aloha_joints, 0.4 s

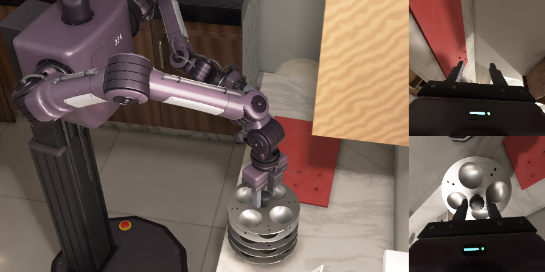R joints 122 3 -145 75 -44 43 -174, 590 -91 187, 0 0 -100, 38 93 0, 43. L joints -45 70 -14 132 39 -16 -47, 442 268 144, 96 -14 -26, 26 -4 96, 60. Torso joints 780. Base. Camera 931 -1078 1387, -33 65 -69, 91 41 -4
[-0.785, 1.214, -0.239, 2.312, 0.681, -0.280, -0.826, 0.55, 2.129, 0.057, -2.526, 1.312, -0.775, 0.750, -3.029, 0.39, 0.780, 0.000, 0.000, 0.000]

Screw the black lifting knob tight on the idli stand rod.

[-0.788, 1.215, -0.238, 2.312, 0.683, -0.279, -0.825, 0.55, 2.130, 0.053, -2.528, 1.312, -0.777, 0.752, -3.024, 0.00, 0.780, 0.000, 0.000, 0.000]
